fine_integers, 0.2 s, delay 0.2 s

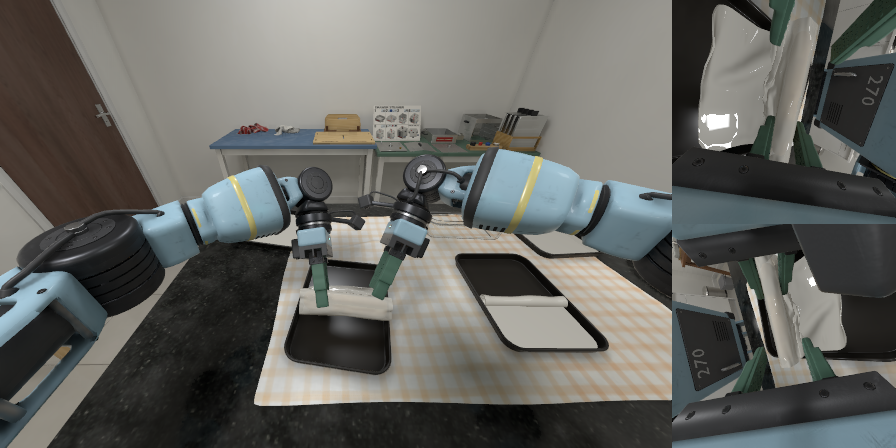R 473 -74 84, -52 41 -75, 80 -7 -60, 50. L 465 23 62, -71 -14 -69, -70 7 71, 26. Base. Head 0 35. Camera 210 0 405, 82 0 -57, 0 -100 0
47335,-7438,8418,-18902,-15183,2059,4975,46459,2328,6217,16957,-17132,-5722,2602,0,0,0,15,6117

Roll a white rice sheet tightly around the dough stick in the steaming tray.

47690,-7456,8058,-18243,-14259,3169,4975,46459,2313,6231,16938,-17125,-5716,2353,-1,-15,0,24,6121
